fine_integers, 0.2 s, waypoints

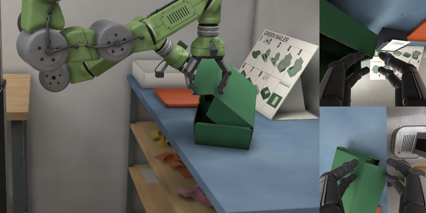R 510 -40 182, 4 1 -100, -100 -1 -4, 59, tips 18 -38 147, 18 37 146, -18 32 146, -18 -47 146. L 546 195 164, 79 16 -59, -18 98 2, 29, tips 19 20 147, 18 -25 148, -18 -14 145, -18 20 147. Base. Camera 162 -1469 531, 14 95 -27, 99 -14 5
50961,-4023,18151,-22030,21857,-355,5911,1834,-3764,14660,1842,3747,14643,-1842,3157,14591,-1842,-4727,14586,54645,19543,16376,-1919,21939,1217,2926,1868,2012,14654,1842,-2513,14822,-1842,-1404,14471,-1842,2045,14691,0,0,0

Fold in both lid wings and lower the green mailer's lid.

50756,-3884,17098,-22248,21866,-312,5903,1836,-3764,14675,1842,3783,14647,-1842,3652,14788,-1842,-3312,14691,58183,17943,17641,-1590,24276,675,1725,1868,2075,14662,1842,-1929,14627,-1842,-1445,14468,-1842,2014,14682,16,7,2
